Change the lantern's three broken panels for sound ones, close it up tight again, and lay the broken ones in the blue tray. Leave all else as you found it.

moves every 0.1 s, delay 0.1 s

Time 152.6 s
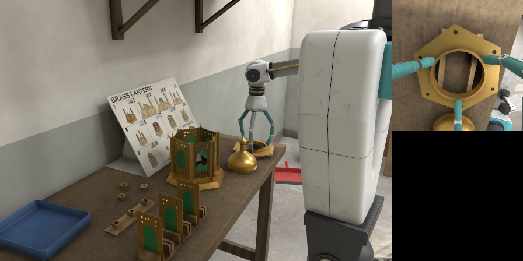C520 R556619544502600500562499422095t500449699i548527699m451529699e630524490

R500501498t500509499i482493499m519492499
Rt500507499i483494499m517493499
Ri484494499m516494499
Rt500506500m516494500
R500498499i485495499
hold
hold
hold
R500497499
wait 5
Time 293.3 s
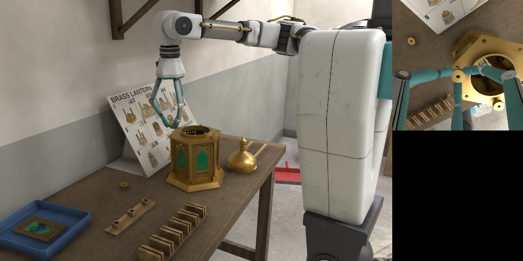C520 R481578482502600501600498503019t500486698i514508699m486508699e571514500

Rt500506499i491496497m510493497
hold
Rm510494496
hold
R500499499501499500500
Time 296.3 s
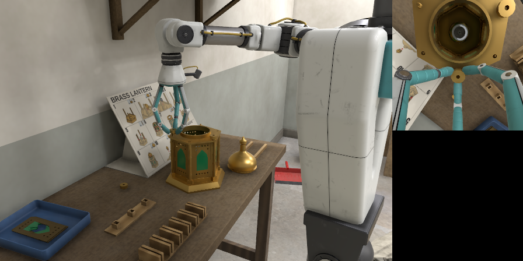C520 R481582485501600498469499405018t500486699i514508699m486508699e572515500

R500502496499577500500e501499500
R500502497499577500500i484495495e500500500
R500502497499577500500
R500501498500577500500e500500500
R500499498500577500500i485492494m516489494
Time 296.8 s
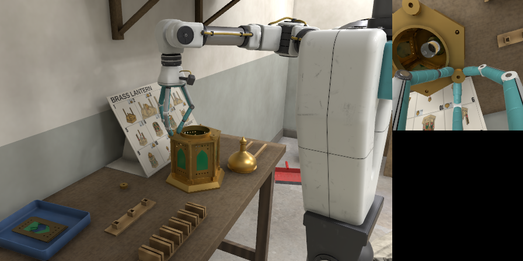C520 R483583484499600498401498486018t500486699i513509699m485509699e572515500

R499499498500577500500
R499499499500577500500e500499500
R499499499500577500500
R499499499500576500500
R499499499500576500500e500498500
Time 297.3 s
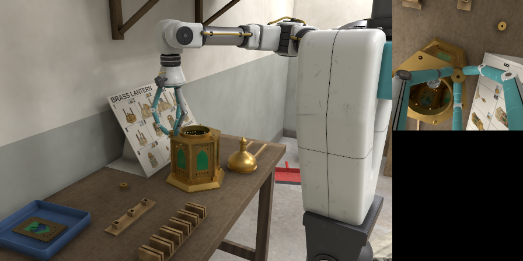C520 R483583483498600500445499583018t500486699i514508699m486508699e572514500

R499499500500576500500
R499499500500577500500i484495495m516490494
R499499500500577500500t500508498i486496496m513492495e501497500
R500499500500563500500t500510497i485495495m515491494
R500499500500539500500m516491494
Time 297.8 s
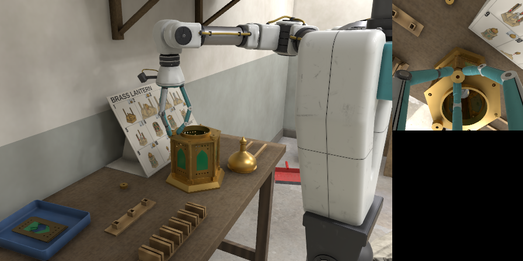C520 R481583482499600502551499586018t500485699i513508699m485508699e571514500

Rt500509497i488496496m515493495
Rt500507498i491497497m512494496
Ri490497497m513494496
Rt500509497i488496496m515492494
Rt500507498i490496497m512494496
R500499499501498500500t500502499i497499499m504498499
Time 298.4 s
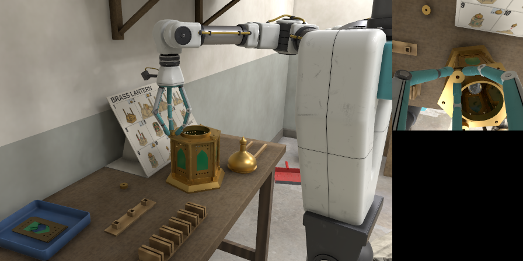C520 R481583482500600502577499564019t500485699i513508699m485508699e571513500

R501498499501493500500t500499500i501500500m499500500
R501497499500473500500t500499500i501501500m499501500
R501496499500450500500t500498500i502501500m499501500
R501496499500433500500t500498500i502502500m498502500
R501496499500427500500t500498500i502501500e501499500
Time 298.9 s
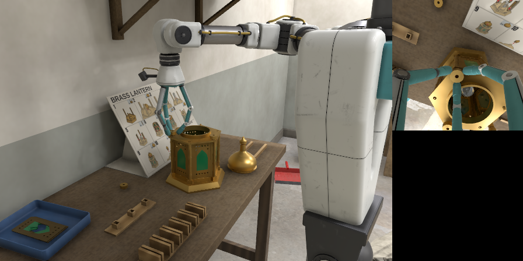C520 R481582482499600502549499587024t500482699i514509699m482509700e571513500

R501496499500425500500m498502500
R501497499500425500500i501500500
R501498498500424500500m500501500
R501499499500424500500m501500500e501502500
R500498499500424500500i501500500
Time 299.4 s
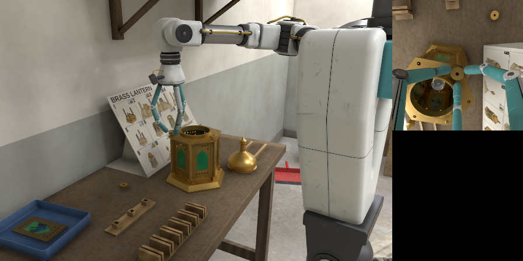C520 R483581484498600500445499583028t500480700i516510699m481511699e572514500

R500498499500424500500t500499500
R501499498500424500500i501500500
R501499498500424500500e503503501
R501499498500425500500i501500500
R501499499500425500500
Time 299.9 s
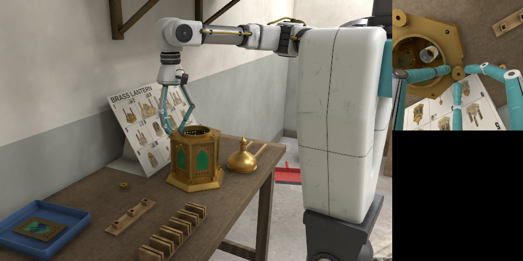C520 R482581485499600498401499487028t500480699i518510699m482510699e572515500

R500499499500425500500e500501500
R500499499500424500500
R500498498500424500500
R500499498500424500500e500501500
R500499498500424501500
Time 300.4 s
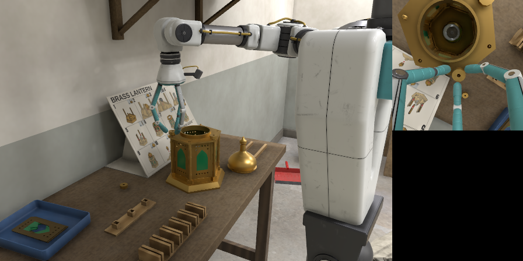C520 R481581485501600498466498406029t500479699i518510699m482510699e572515500

R500498499500424501500
R500498498500424501500e501502500
R500499499501425500500
R500500499501425500500
R501502498501424500500e501502500
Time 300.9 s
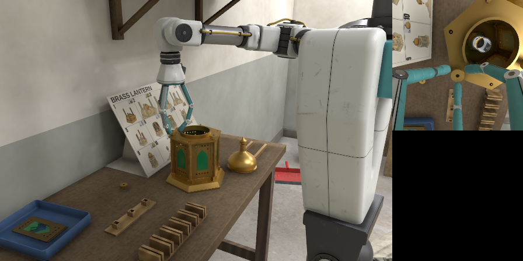C520 R480581484502600500569498428029t500479699i518510699m482510699e571516500

R501502498500424500500
R501502498500428500500
R500501499500449500500
R500500499500473500500
R500499499
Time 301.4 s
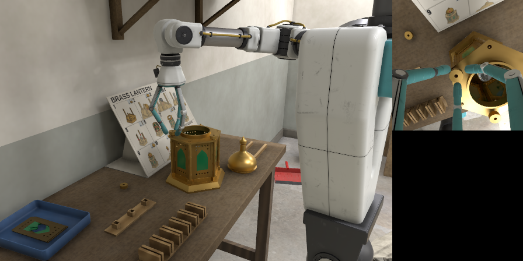C520 R481582483501600502599498516029t500479699i518510699m482510699e571517500

hold
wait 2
Rt500505500i497498500m504498500
hold
Rt500505500i497498500m504498500
Rt500499500i496498501m501500500
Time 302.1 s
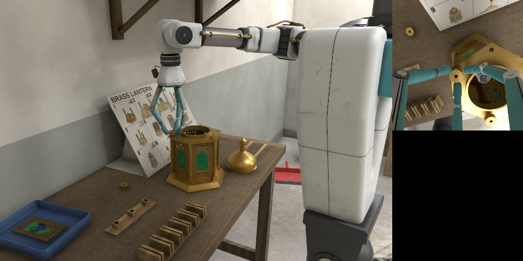C520 R481582483501600502598498520024t500481700i516509699m484509700e571517500

R501499499500513500500
R501499498500536500500i496498500m500500499e504498501
R502499498500558500500i495497500
R501499497500571500500t500502499i498499499m502499499
R501499496500575500500t500507498i492497497m508495498
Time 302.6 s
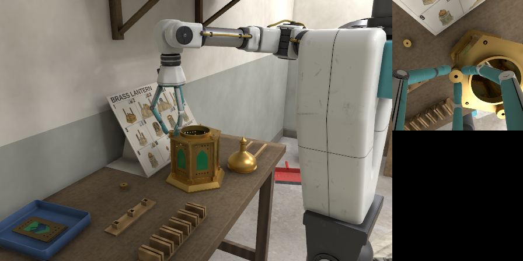C520 R481582483502600501599499487022t500480700i513506700m484510699e572516500

R500499496500576500500t500511496i486494494m513492496e501499500
R500499496500576500500t500512496i485494494m513490495e501497500
R500499496500576500500t500509497i487496495m509490496e501497500
R499499496500576500500t500509498i487497496m509488496e500499500
R499499497500576500500t500510497i485496495m511487495
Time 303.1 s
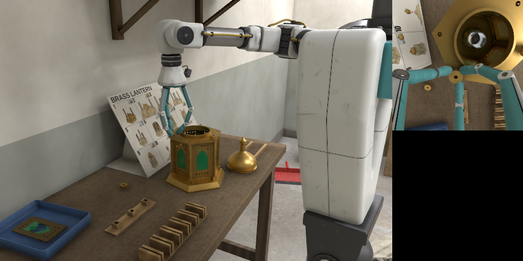C520 R481583484502600499533499406018t500483699i511504699m487511699e572516500

R498499497500576500500t500511496i484495494m512486494
R498499498500576500500e500499500
R498498498500576500500t500511497i484496494m512485494
R498498499500577500500
R498499499500577500500
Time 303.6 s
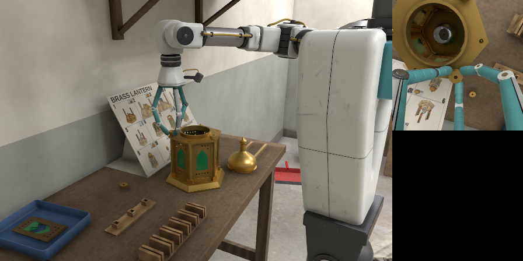C520 R482583484500600498430498428017t500483698i511504699m487511699e572515500

R498499500500577500500e500498500
R499498500500576500500
R499498501500576500500
R500499501500576500500i484497495m512484494
R501499501500576500500e501499500
